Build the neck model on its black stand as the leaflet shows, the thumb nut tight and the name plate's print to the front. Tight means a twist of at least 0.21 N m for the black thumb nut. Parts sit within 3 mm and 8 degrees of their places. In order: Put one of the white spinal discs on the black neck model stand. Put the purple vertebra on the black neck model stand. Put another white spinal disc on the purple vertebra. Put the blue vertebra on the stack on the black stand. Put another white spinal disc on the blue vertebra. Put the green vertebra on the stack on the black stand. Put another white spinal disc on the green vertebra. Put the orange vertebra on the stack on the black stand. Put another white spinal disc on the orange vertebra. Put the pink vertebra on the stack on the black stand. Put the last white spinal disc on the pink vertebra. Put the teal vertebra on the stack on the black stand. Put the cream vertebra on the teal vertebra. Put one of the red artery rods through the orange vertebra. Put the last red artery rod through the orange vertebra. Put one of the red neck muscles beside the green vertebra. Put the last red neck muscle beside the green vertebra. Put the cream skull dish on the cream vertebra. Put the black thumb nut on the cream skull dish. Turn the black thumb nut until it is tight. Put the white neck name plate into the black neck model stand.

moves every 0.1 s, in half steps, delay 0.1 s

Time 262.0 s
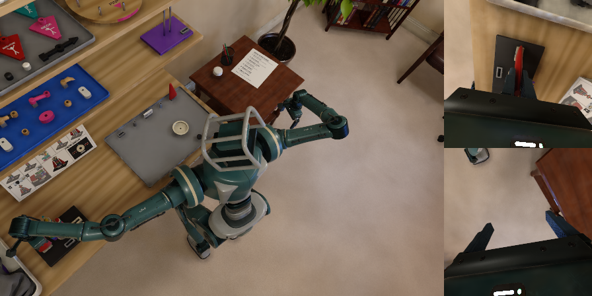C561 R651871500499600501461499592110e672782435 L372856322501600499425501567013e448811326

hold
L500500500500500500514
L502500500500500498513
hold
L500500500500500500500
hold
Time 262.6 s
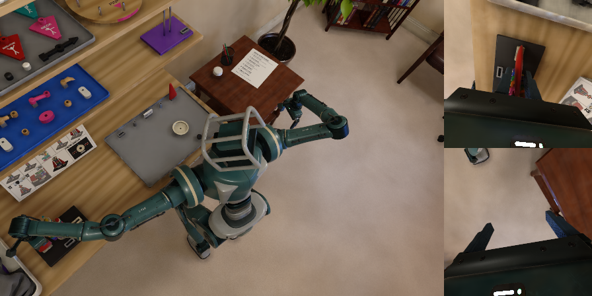C561 R651871500499600501461499592110e672782435 L372856322502600499426502567026e448811326

L500484498
L500466498
L500454498
L500450498e487476520
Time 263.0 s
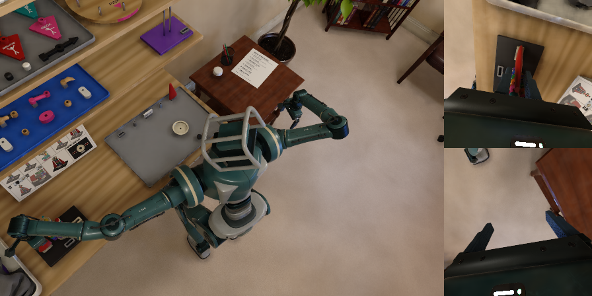C561 R651871500499600501461499592110e672782435 L372852322501600499426502567026e448811327

L497448496
L499440496
L503438493
L512454488
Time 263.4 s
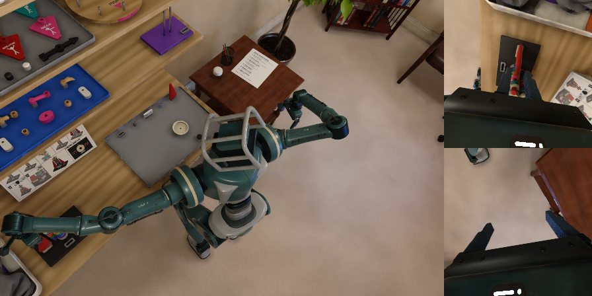C561 R651871500499600501461499592110e672782435 L372839321501600499425502567026e445802334

L520480483
L523496476
L525500478e526506459
L527498478e528500461
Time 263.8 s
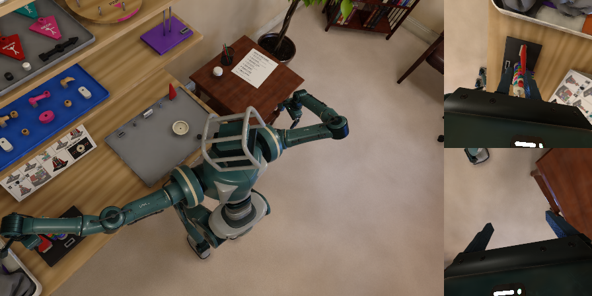C561 R651871500499600501461499592110e672782435 L376835317501600499426501567026e449802328

L527498478e527498465
L529498481e531496465
L545498491e553490449
L562500498e572480440
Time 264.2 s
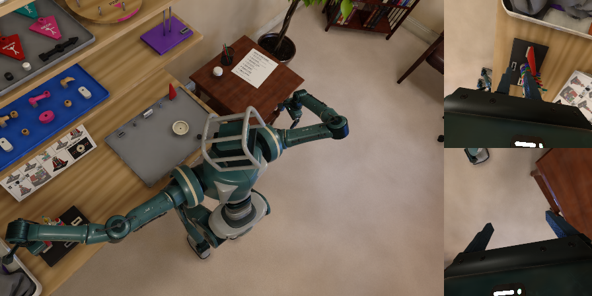C561 R651871500499600501461499592110e672782435 L382834313501600499425502567026e458801319

L572504507e580476443
L579508536e581480449
L583512568
L586512582
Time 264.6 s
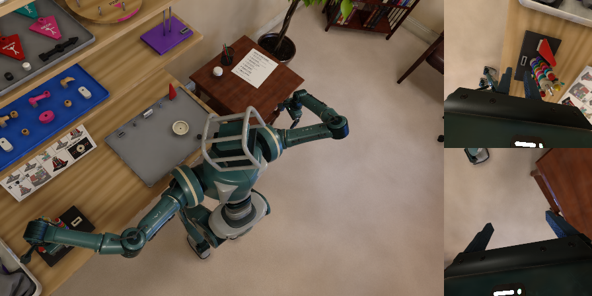C561 R651871500499600501461499592110e672782435 L398836318501600499425501567026e475797307

L581510578
L562508561
L543506544
L522502523
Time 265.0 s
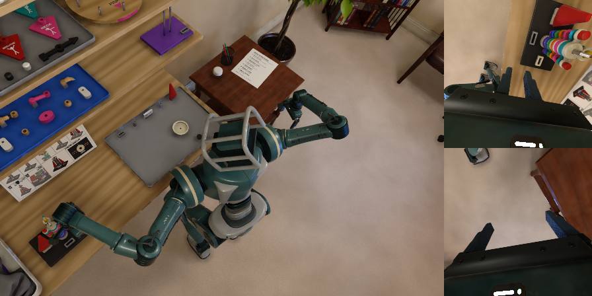C561 R651871500499600501461499592110e672782435 L413838332501600499425502567026e484796304

hold
hold
L498500500
hold
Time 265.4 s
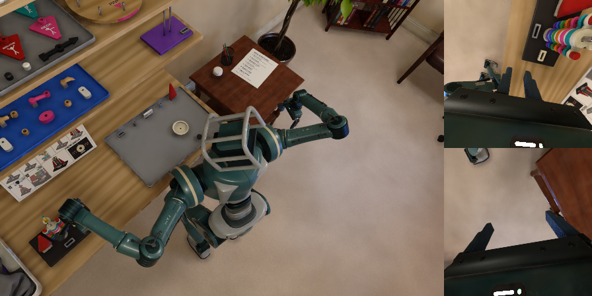C561 R651871500499600501461499592110e672782435 L415838334501600499425502567026e484796303

hold
hold
L498500500
hold
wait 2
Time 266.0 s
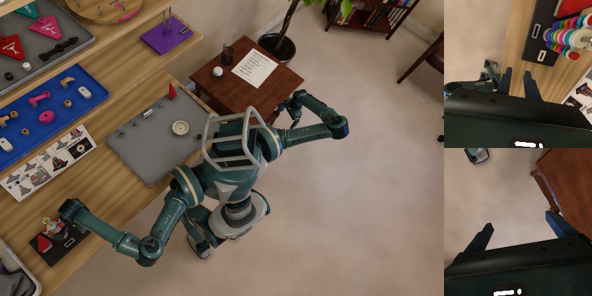C561 R651871500499600501461499592110e672782435 L415838334501600499425502567026e484796304

B499499495
B497496482
B494493464
B491490449
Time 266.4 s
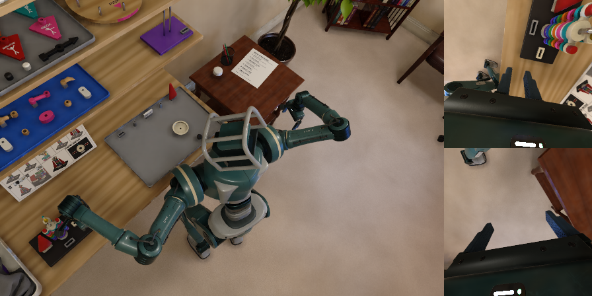C561 R658871495499600501466499594110e676782429 L414838342501600499429502570026e481796308

B489488440
B489487440
B490489447
B493492460
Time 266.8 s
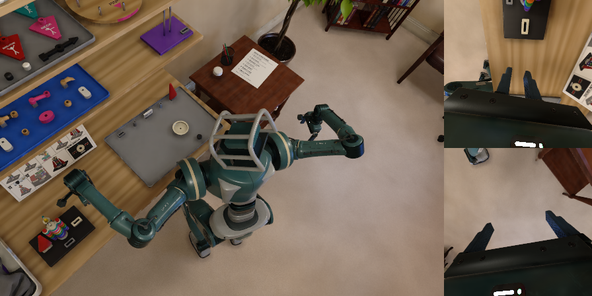C561 R681872476499600501483499598110e688782408 L414838368501600499442502582026e475796322

B496496479
hold
hold
hold
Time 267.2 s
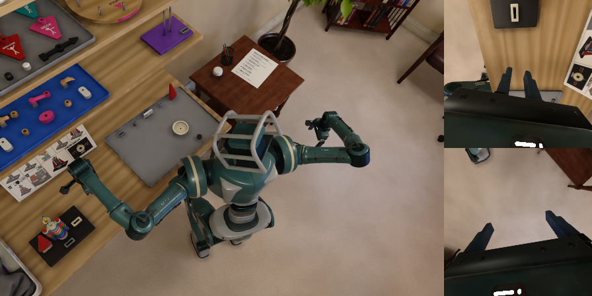C561 R685871472499600501486498599110e690782404 L415838373501600499445502584026e474796325

hold
hold
E503500
E520498
E545495
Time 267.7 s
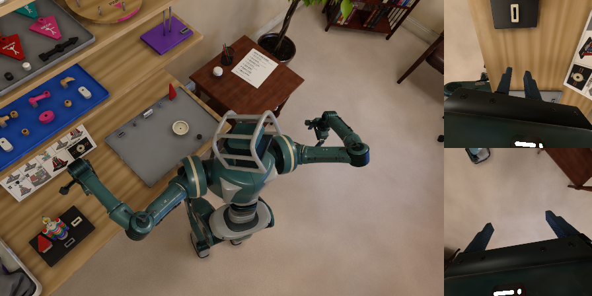C561 R685871472499600501486499599110e690782404 L415838373501600499445502584026e474796325

E563492
E562492
hold
hold
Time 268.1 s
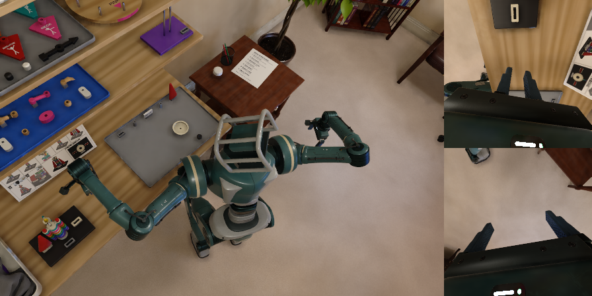C561 R685871472499600501486499599110e690782404 L415838373501600499445502584026e474796325

hold
hold
hold
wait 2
L515502520500514500500
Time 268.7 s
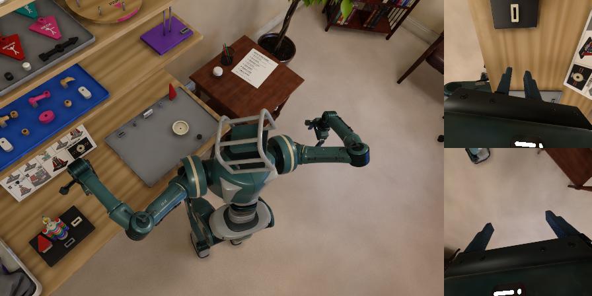C561 R685871472499600501486499599110e690782404 L415838373501600499445502584026e474796325

L534506542500530500505
L555512569500548500500
L570516590500562500500
L578516601500572500500e464520521
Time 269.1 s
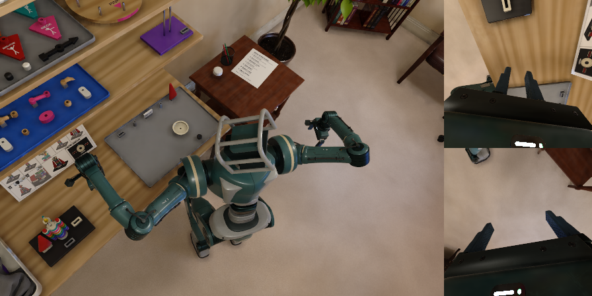C561 R685871472499600501486499599110e690782404 L423840384500600498469502595031e472797326

L580518604500574498500e450524533
L581518608500574498500e438526547
L579518611502574498500e428532564
L579518611502574500500
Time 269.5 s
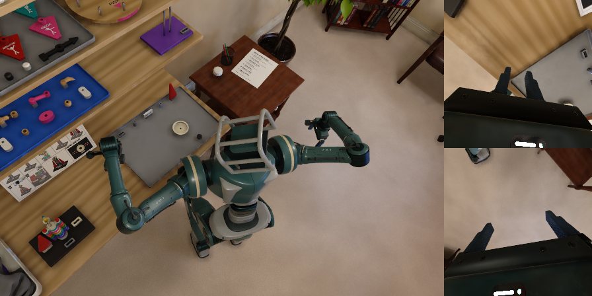C561 R685871472499600501486499599110e690782404 L441844407499600498523502597031e459802336

L575516611500572500504
L568516606500568498500
L561516599502562498500
L557516597502560498500e451596652
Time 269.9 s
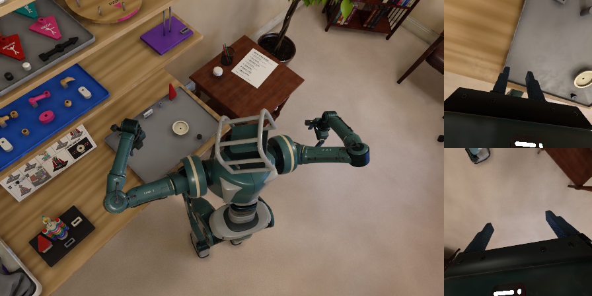C561 R685871472499600501486499599110e690782404 L458847430499600498568502573035e442818362

L556514602500562500500e474570653
L554512608500564500500e490534638
L557516614502566500500e505516634
L558520619502568500500e517496629
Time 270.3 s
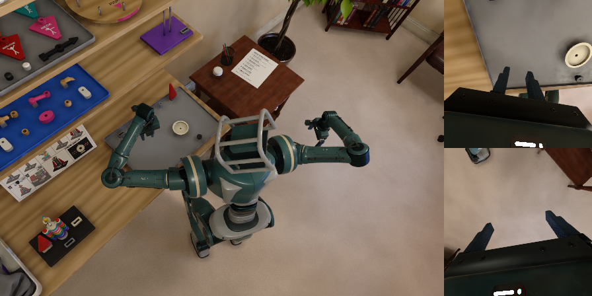C561 R685871472499600501486499599110e690782404 L468850448498600499591502540035e439828386

L554520622500570500500e524474618
L550518622502570500505e528458603
Re500502500 L546516623502570498500e537452596
L543516626502568498500e547460597
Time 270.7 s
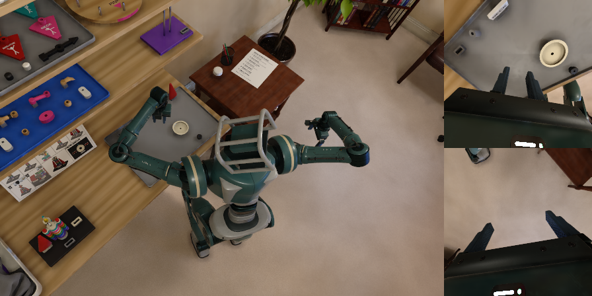C561 R685872472499600501486499599110e690782404 L481853473498600499599502490039e444824412

L541518626502566500500
L531518627502564500500
L504518626502552498500
L479518614502536498503
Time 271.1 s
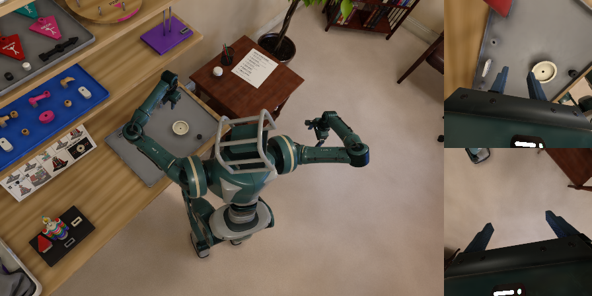C561 R685871472499600501486499599110e690782404 L490857502498600500580501440040e461818438

L462514582504520499500
L464508549504508499495
L477504523
hold
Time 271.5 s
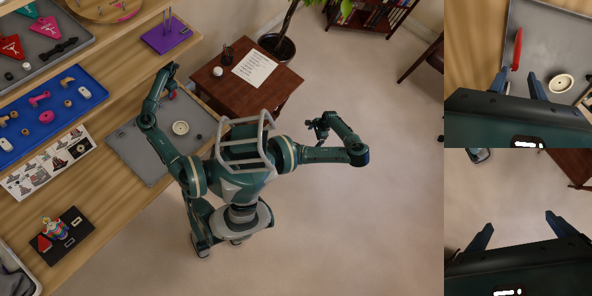C561 R685871472499600501486499599110e690782404 L484859517499600501571501430039e469817445

hold
hold
hold
L508504511500498500500
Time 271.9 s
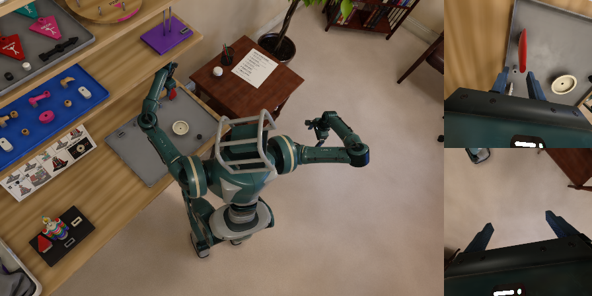C561 R685871472499600501486499599110e690782404 L483859518499600501571502430038e469817445

L515506520
L522506527500498500500
L524504527
L523502525500498500500
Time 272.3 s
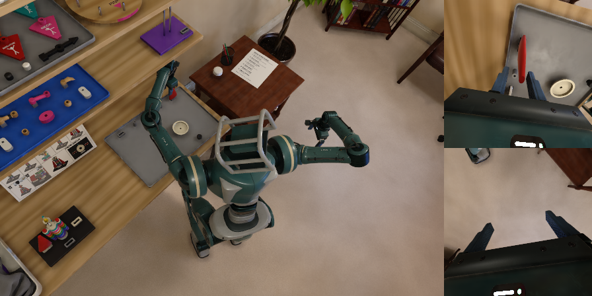C561 R685871472499600501486499599110e690782404 L487860522499600501572502431038e475817450

L519500520
L509500511
hold
hold
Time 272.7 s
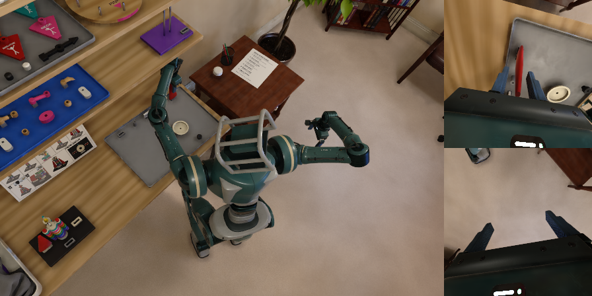C561 R685871472499600501486499599110e690782404 L490860525499600501573501431038e479817452

L500500500500500500462
hold
hold
hold
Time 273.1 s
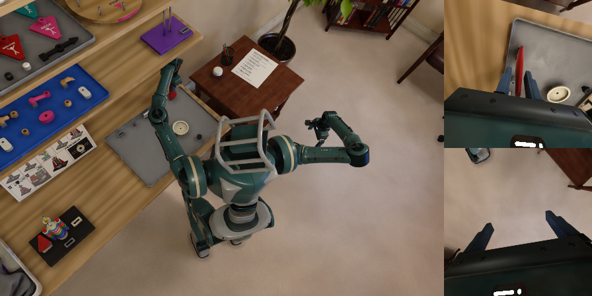C561 R685871472499600501486499599110e690782404 L490860526499600501573501431023e479817452

hold
hold
L500498500
L500484500
L507468493
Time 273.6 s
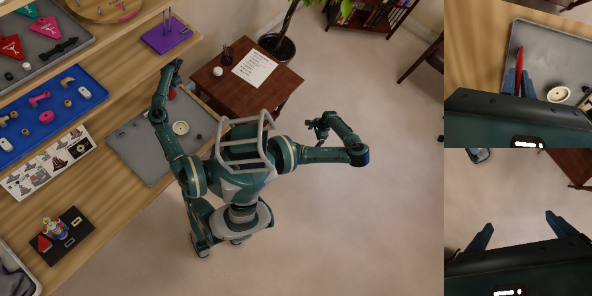C561 R685871472499600501486499599110e690782404 L490860526499600501573501431013e479816452

L532470470
L553482441
L539492416503500496500
L515494401505500493500
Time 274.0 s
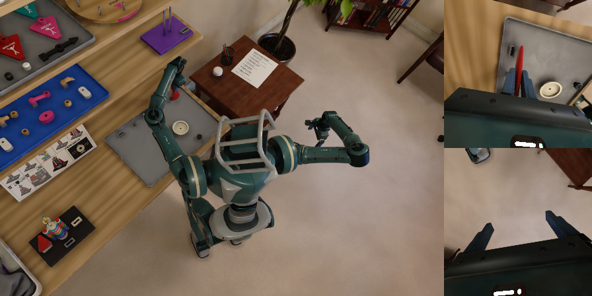C561 R685872472499600501486499599110e690782404 L497855517498600502572502431013e469816446

L486496391507500489500
L463498386509500489500
L448500384511498489500
L444500382511498489500
